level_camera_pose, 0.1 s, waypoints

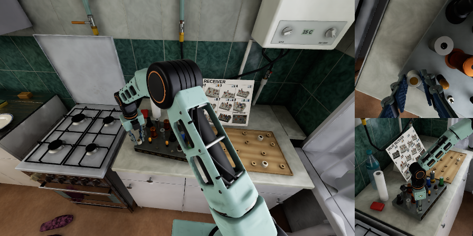R -212 622 481, 0 100 0, 81 0 58, 28. Base. Camera 713, 0 69 72, 100 0 0
R447656370500600500581500558028 B500500500

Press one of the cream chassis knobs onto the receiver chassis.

R447658370500600500581500558021 B499500500
